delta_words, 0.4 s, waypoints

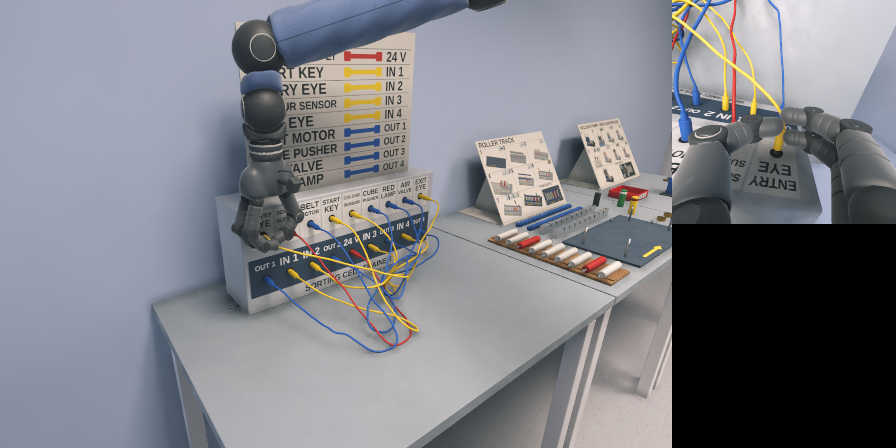R -131 321 726, -2 100 3, -73 1 -69, 0, tips 0 -12 159, 15 5 160, -15 10 161. Base. Camera 493, 0 36 93, 100 1 0

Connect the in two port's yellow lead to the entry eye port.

R right 1 up 3 tipaway 0 open 1t500509495i500495497m500491496 B500500500
